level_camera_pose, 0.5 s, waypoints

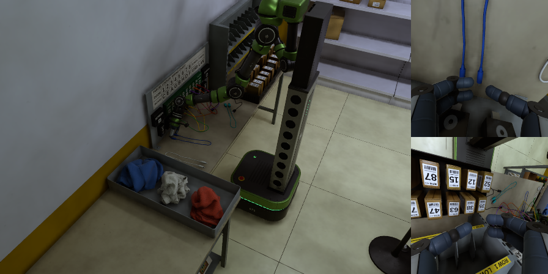R 379 1176 2218, -31 88 -35, -20 -43 -88, 22, tips 0 -20 130, 12 18 131, -12 19 130. L -192 1450 1637, -16 98 8, -29 3 -96, 18, tips 0 18 129, 12 -17 130, -12 -17 131. Base. Camera 1490, 1 67 74, 100 -1 0
R595794804469588465480457412022t500500500i500500500m500500500 L452863659484598508471503404018t500500500i500500500m500500500 B500500500

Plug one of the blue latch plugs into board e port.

L453874660484598508471503405018i500501500
